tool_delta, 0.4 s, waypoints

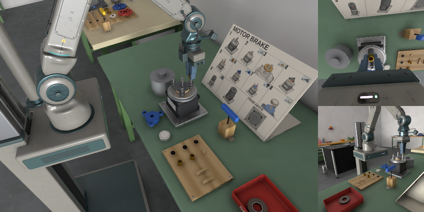R 82 558 743, 0 100 0, 44 0 -90, 17. Base. Camera 737, -6 70 72, 100 8 0

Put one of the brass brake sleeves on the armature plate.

R500500510500500500483 B500500500
